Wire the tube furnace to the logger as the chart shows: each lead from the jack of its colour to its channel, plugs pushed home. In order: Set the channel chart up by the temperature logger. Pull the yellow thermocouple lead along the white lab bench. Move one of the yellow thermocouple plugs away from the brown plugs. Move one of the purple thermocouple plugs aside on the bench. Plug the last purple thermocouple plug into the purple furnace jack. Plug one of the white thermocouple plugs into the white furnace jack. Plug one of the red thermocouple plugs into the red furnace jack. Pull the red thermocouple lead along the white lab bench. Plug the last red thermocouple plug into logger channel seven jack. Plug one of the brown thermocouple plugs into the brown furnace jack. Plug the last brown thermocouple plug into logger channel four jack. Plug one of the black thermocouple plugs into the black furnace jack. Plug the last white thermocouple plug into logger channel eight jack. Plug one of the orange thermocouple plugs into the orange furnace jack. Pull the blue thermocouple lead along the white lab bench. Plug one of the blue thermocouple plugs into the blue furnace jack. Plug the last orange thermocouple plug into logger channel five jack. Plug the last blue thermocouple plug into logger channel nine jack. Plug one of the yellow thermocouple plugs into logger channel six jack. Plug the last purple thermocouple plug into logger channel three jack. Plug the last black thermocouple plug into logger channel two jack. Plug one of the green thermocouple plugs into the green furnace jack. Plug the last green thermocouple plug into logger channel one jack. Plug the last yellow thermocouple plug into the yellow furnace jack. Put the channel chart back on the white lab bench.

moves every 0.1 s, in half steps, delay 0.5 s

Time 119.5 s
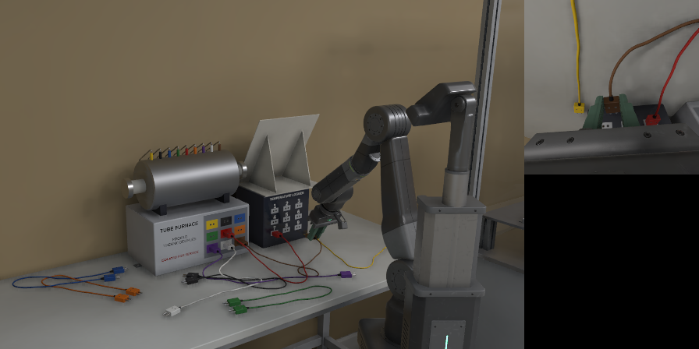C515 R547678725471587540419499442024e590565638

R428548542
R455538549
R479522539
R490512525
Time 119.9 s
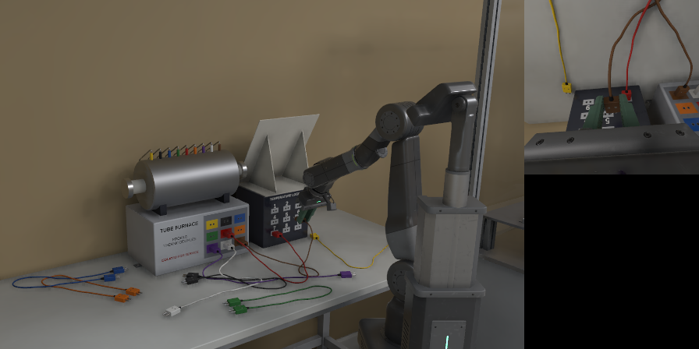C515 R531666719472587540418500443024e589564632

R496504512502500501500
hold
hold
hold
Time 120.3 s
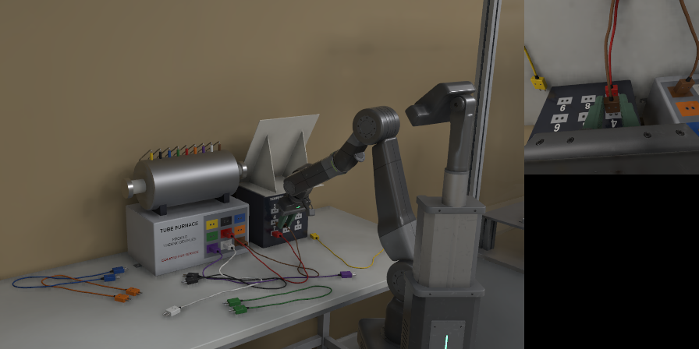C515 R519674728471587540418499443024e578569643

R503502502
R504502501
R510500497
R512500494
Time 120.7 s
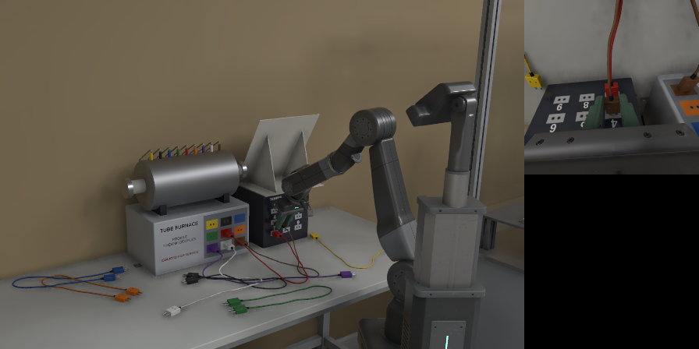C515 R518674729471587540419499442024e577569643

R515500489
R517498487
R509498491
R504500495
R502500497
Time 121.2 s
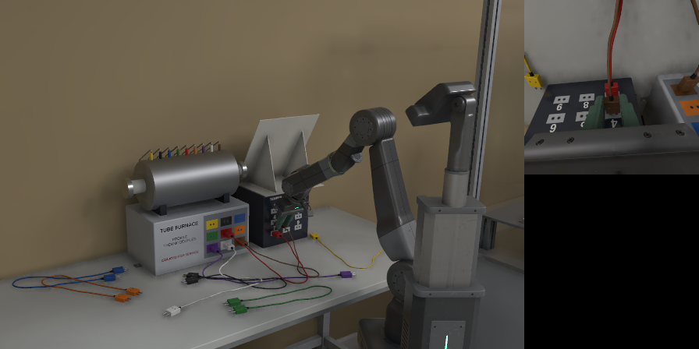C515 R519674729470587540419499442024e577569643

hold
hold
hold
R501498498498500499500
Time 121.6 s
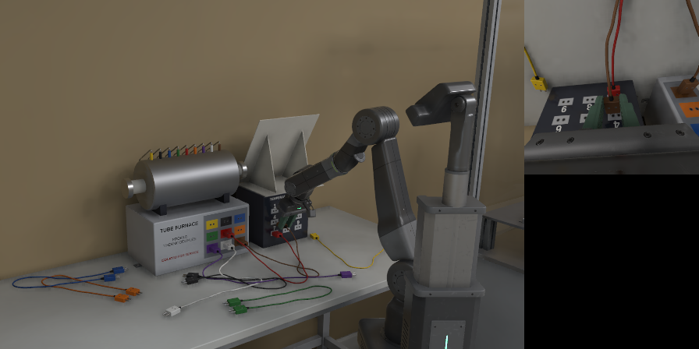C515 R521674727471587540418500443024e578568642

R500496497496500499500
R500494497492502497500
R498494499492502497500
R497496500492502497500
R498496503
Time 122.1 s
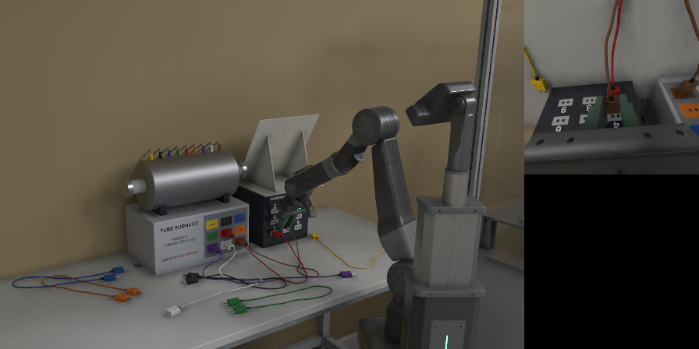C515 R521674727471587540418499443024e579568642

R496498505
R495500506
R494500508
R494500508
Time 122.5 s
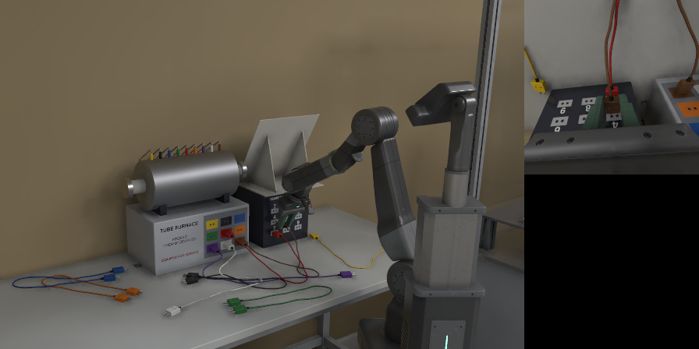C515 R520674727474590536417498444024e578569642

R495498506
hold
hold
hold
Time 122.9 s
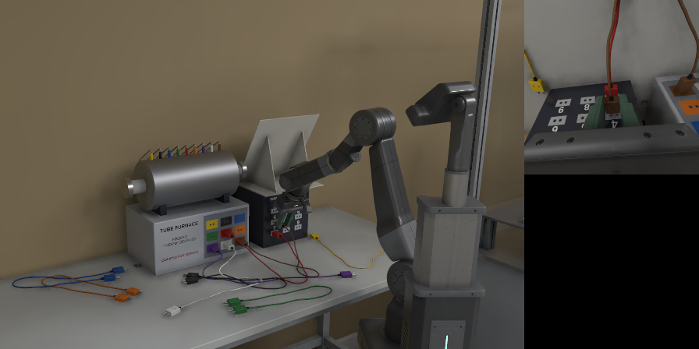C515 R519674728474590535417498444024e577569644

R499500504
R497500508
R496500509
R495500511
R493500513
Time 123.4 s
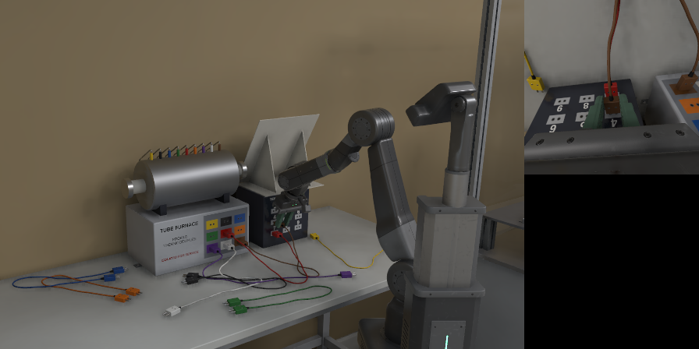C515 R518674729474590535417498444024e576570644

R491500513502500501500
R489500515
R491500513
R491500513
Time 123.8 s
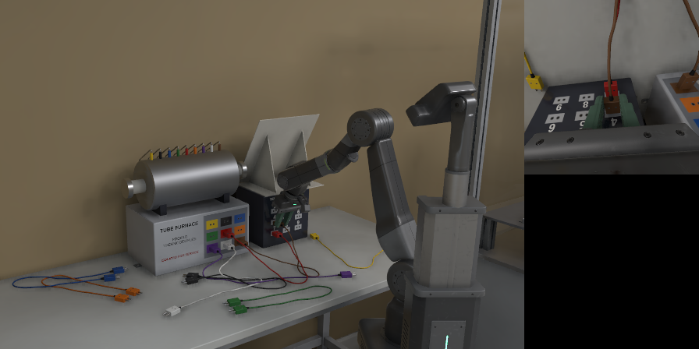C515 R518674730474590535417498444024e575570645

hold
R491500513
hold
hold
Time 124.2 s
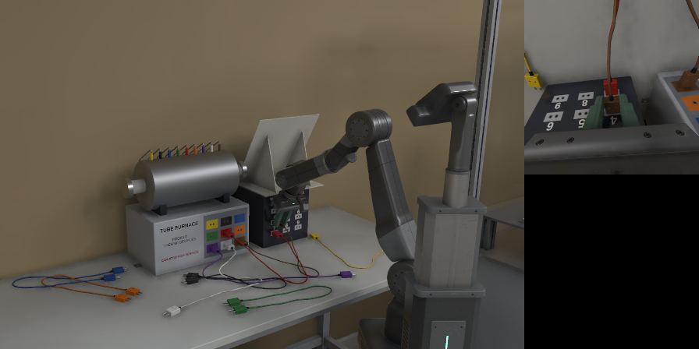C515 R517673731475591534417498444024e574571646

R498500503
R505500496
R506500495
hold
R504498495
hold
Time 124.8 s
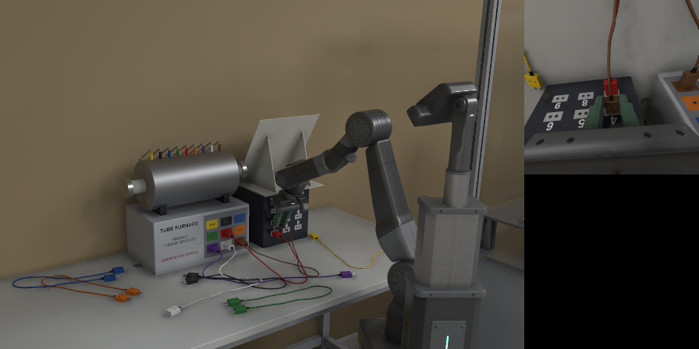C515 R517674731475590534417498444024e574571646

R503498500500500500500
hold
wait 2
R501498498
hold
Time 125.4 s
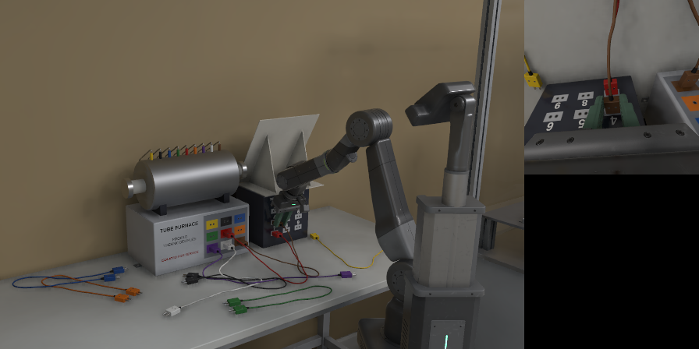C515 R517674731474590536418498444024e575570646

hold
hold
R503498500500500500514
R503498500500500500510
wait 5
R505492494
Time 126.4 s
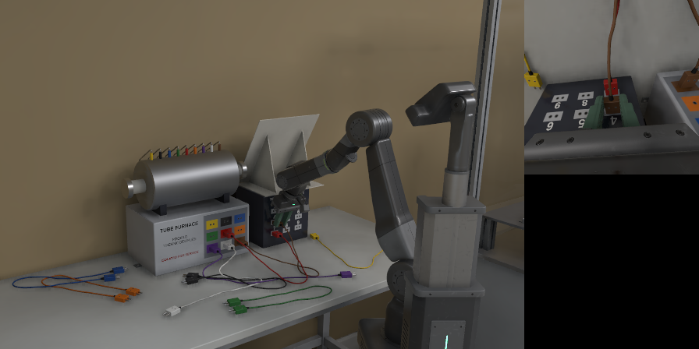C515 R517674731474590535418499443024e575570646

R507482487500498500500
R502466474500490500500
R492454457502480501500
R468456435502466501500
R441468418502454501496
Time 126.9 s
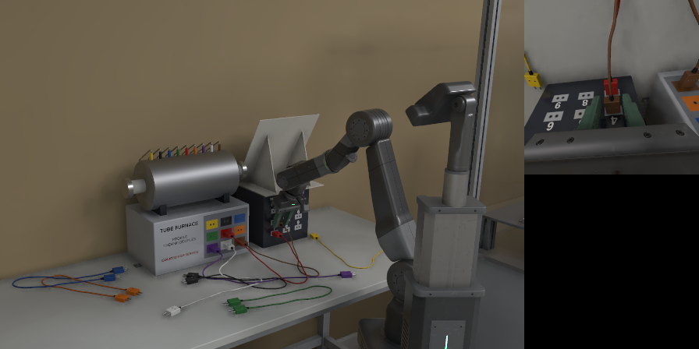C515 R517674731474590535418499443034e575570645

R419484410502448501500
R412494410500446503500
R409496410500446503506
R410496413500446503500
